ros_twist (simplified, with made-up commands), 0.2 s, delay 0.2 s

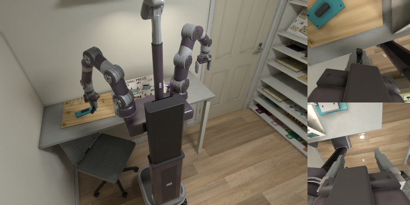R 230 -471 329, 0 0 -100, 0 -100 0, 94. L 324 390 174, 0 1 -100, -51 -86 -1, 17. Base. Camera -846 282 1094, 73 -23 -65, -34 -94 -5

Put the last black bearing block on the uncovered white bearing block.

right_twist: {linear: {x: 0.000, y: 0.000, z: 0.000}, angular: {x: 0.00, y: 0.00, z: 0.00}}
right_gripper: {position: 0.094}
left_twist: {linear: {x: -0.069, y: -0.071, z: 0.063}, angular: {x: 0.01, y: 0.03, z: 0.63}}
left_gripper: {position: 0.000}
cmd_vel: {linear: {x: 0.000, y: 0.000}, angular: {z: 0.00}}
